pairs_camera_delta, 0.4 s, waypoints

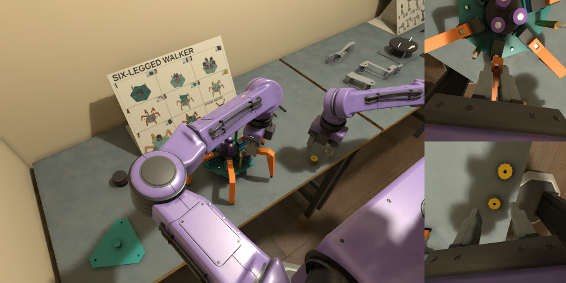R 348 30 866, 2 64 77, 78 47 -41, 50. L 124 23 792, 1 64 77, 45 -69 57, 15. Base. Camera 745, -2 -64 -77

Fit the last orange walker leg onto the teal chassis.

R: position x=+1 y=+0 z=+0 rotation rx=-0.1 ry=+0.1 rz=+0.1 | L: position x=-1 y=+6 z=+6 rotation rx=-0.1 ry=-0.1 rz=+0.3 grip=-8 | base forward=+0 left=+0 turn_left=+0.0
